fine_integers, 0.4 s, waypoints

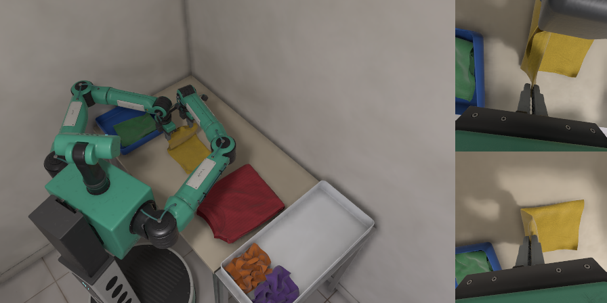R 661 77 147, 0 0 -100, -30 -95 0, 3. L 537 121 148, 0 0 -100, -31 -95 0, 4. Base. Camera -299 -758 1543, 52 33 -79, 54 -84 0
66100,7696,14679,31050,-4773,-29,277,53654,12072,14781,-31000,4895,87,438,0,0,0

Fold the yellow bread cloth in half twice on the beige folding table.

64423,3267,12920,31026,-4774,-99,577,51997,7724,12910,-31013,4902,105,606,1,4,-3
